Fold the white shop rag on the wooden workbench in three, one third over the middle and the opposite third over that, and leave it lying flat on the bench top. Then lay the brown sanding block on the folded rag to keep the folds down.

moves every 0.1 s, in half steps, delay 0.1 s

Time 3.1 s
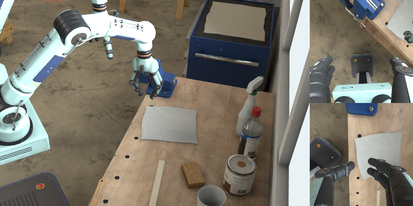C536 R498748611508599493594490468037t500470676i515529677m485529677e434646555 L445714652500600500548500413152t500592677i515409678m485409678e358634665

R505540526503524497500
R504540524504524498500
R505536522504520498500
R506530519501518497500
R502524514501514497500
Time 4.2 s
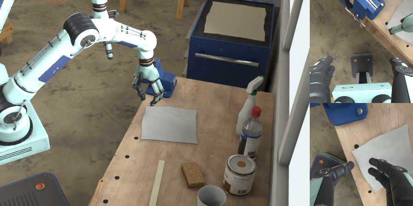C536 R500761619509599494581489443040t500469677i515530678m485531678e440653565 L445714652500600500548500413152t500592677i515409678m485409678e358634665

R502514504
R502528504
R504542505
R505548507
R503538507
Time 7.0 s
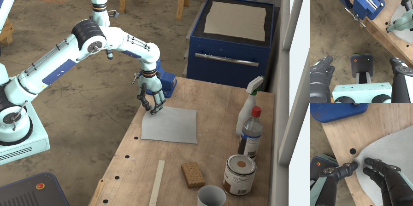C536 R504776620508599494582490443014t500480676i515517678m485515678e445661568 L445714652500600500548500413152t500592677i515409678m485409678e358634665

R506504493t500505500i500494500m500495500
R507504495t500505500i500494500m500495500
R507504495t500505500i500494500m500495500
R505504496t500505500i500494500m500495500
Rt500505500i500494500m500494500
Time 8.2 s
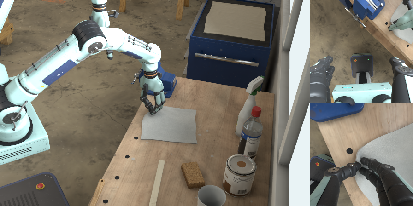C536 R505776618509599494582489443000t500488677i515507678m485504678e446661568 L445714652500600500548500413152t500592677i515409678m485409678e358634665

R503496497501500497500
R508490492501500493500
R514480487503500486500
R517474484505502481500
R516470482507512475500
R514474481508522473500
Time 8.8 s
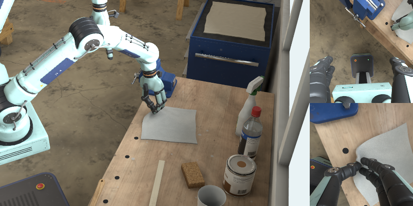C536 R508772616518598496580483442000t500489677i515506679m485503678e443657565 L445714652500600500548500413152t500592677i515409678m485409678e358634665

R508482483508530473500e457460516
R505488487510536474500e454464531
R503490488513538475500e455470537
R503492486515536478500e454474544
R501494487515536478500m500478488
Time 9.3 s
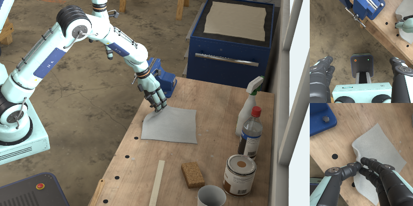C536 R511768612539592497556473422000t500489677i515506679m485503677e432647569 L445714652500600500549500413152t500592677i515409678m485409678e358634665

R500496489515534478500
R500498489515534480500m500488493e452490564
R502498488518534481500e445496578
R500496489518532481500
R497496488519530483500
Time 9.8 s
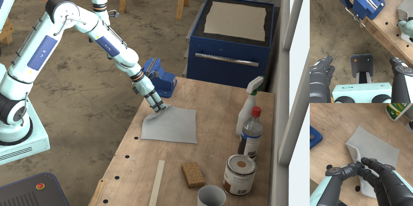C536 R512767609554584496525479405000t500491676i515507679m485494673e420644584 L445714652500600500548500413152t500592677i515409678m485409678e358634665

R496498486520530485500
R496498486520530485500
R495496489521532484500
R495496489525534483500
R495498485528536484500
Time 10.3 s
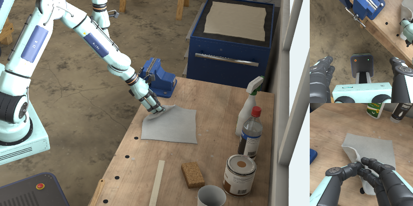C536 R511766606563577495496496400000t500491676i515507679m485494673e405649607 L445714652500600500548500413152t500592677i515409678m485409678e358634665

R492500482533540486500
R488500481540544487500
R477504482544546490500
R465508485541544493500
R453512492533536496500
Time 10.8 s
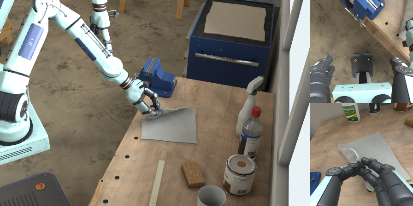C536 R508765601570571494462530412000t500492676i515507679m485494674e398652615 L445714652500600500548500413152t500592677i515409678m485409678e358634665

R448516501525526498500
R456518508517516499500
R469518513e491500504
R485516515e498504505
R495512513e502506506
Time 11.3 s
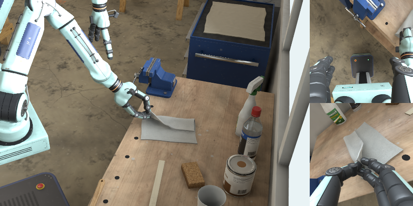C536 R497769602570571494447547430000t500492676i515507679m485494674e393651615 L445714652500600500548500413152t500592677i515409678m485409678e358634665

hold
R501502502
hold
hold
hold
hold
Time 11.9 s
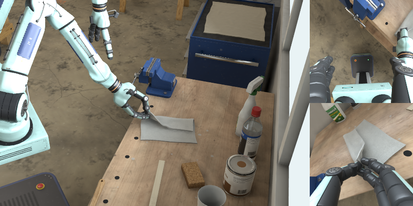C536 R497771603570571494446547430000t500492676i515507679m485494674e394652616 L445714652500600500548500413152t500592677i515409678m485409678e358634665

hold
hold
hold
hold
hold
R500500500500502500500
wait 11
Rt500525485i500477488m500491494
Rt500508493i500494494m500507500
Rt500486500i500515499m500521503
Rt500479501i500523500m500528505
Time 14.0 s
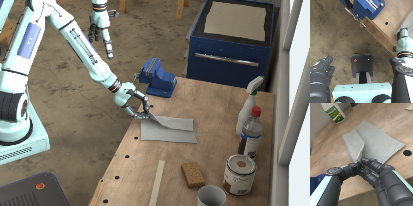C536 R497771603570571493446547430000t500492675i515507678m485495673e393652616 L445714652500600500548500413152t500592677i515409678m485409678e358634665

Rt500473503i500524501m500526506
Rt500484501i500515500m500523503
Rt500494500i500505500m500513501
Rm500510501
Rt500501500i500499500m500508501
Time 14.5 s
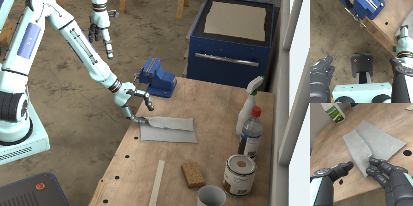C536 R497771603570571493446547430040t500467676i515532678m485526677e393652616 L445714652500600500548500413152t500592677i515409678m485409678e358634665

Ri500499500m500507501
Rm500507501
Rm500507501
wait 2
R497500499m500506502
R494498496
R489496494m500506502
R483494490502500499500e497484484
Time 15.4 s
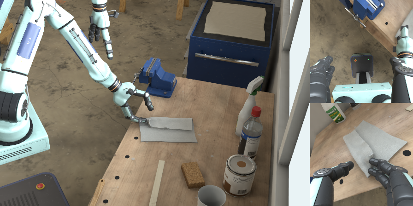C536 R496770603570571493446547430041t500468676i515531678m485531678e393651616 L445714652500600500548500413152t500592677i515409678m485409678e358634665

R477490488500498500500e494476476
R476482484494494502500e485470471
R476470484487488506500m500502500e477466466
R474460485482480510500m500497499
R475456482475472513500m500496499
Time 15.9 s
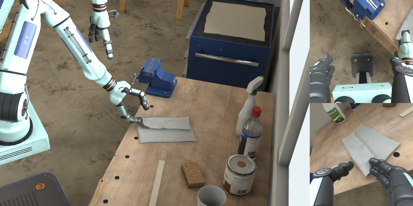C536 R491766600569572494448543426043t500468676i515531678m485536679e390645610 L445714652500600500548500413152t500592677i515409678m485409678e358634665

R481462480470464515500m500496499
R491472480465454520500
R502484480461446521500
R508494477459440522500m500499500
R509502476458436523500
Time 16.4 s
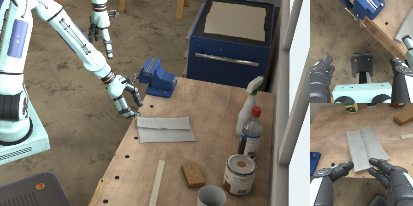C536 R487758595560580496476513404041t500468676i515531678m485532678e387635597 L445714652500600500549500413152t500592677i515409678m485409678e358634665

R512504477459432522500
R514506477463428520500
R514506477466428521500
R514504477468426522500
R512504477472428521500
